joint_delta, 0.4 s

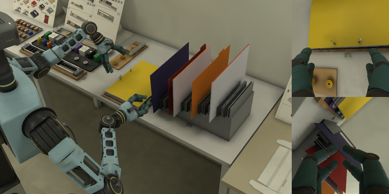R joints 17 35 -55 116 -41 -51 25, 542 -82 109, 97 17 -15, -4 78 63, 9, tips 18 -13 131, 19 12 131, -19 13 131, -19 -13 131. L joints 45 27 -15 68 57 -87 16, 635 260 95, 32 -44 -84, -94 -23 -24, 112, tips 19 66 131, 19 -66 131, -19 -66 131, -19 66 131. Torso joints 673. Base. Camera -123 -1065 1211, 42 61 -67, 79 -62 -7

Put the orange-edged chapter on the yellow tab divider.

R545697520502441619422500t500501500i500500500m500500500r500500500 L500500500501500499501500 B500500500
